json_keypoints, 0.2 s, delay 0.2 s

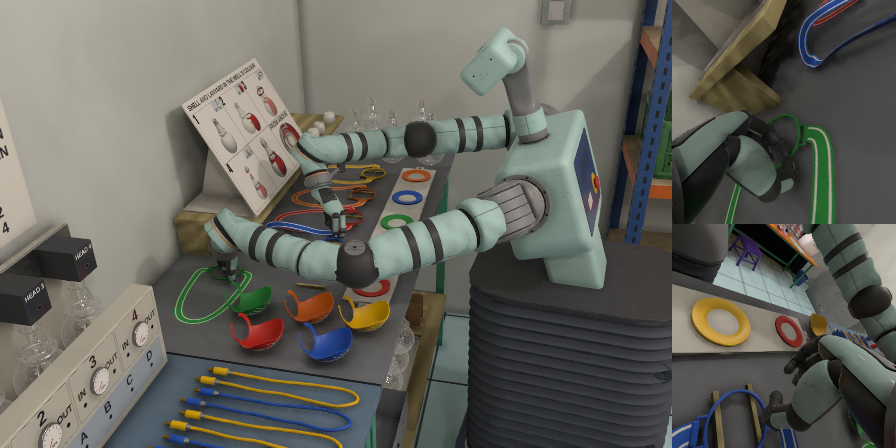R 518 178 857, 0 0 -100, -73 69 0, 15, tips 14 20 90, 14 59 91, 6 36 62. L 708 350 797, -1 0 -100, -75 66 0, 0, tips 15 -32 90, 17 -44 91, 6 -37 57. Base. Camera -48 1399 1596, 37 -80 -47, -92 -40 -5
{"right": {"points": [518.0, 178.1, 977.2, 530.5, 166.0, 857.2, 505.0, 190.0, 857.3], "thumb": [14.1, 20.1, 90.3], "index": [14.0, 59.2, 91.3], "middle": [5.5, 36.4, 62.2]}, "left": {"points": [708.4, 349.9, 917.0, 700.1, 356.3, 797.1, 715.2, 343.1, 797.0], "thumb": [15.1, -32.4, 89.9], "index": [17.0, -43.7, 91.0], "middle": [5.5, -36.6, 56.5]}, "base": [0.0, 0.0, 0.000]}

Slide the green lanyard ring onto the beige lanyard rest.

{"right": {"points": [523.6, 169.7, 1006.3, 533.4, 155.5, 886.3, 510.0, 182.1, 886.4], "thumb": [14.1, 19.9, 90.3], "index": [13.9, 59.3, 91.2], "middle": [5.5, 36.4, 62.3]}, "left": {"points": [706.3, 352.1, 918.9, 699.2, 359.4, 798.9, 712.9, 344.8, 798.9], "thumb": [15.5, -37.4, 87.6], "index": [17.0, -39.0, 88.6], "middle": [5.5, -36.6, 54.1]}, "base": [-0.1, -0.1, 0.000]}
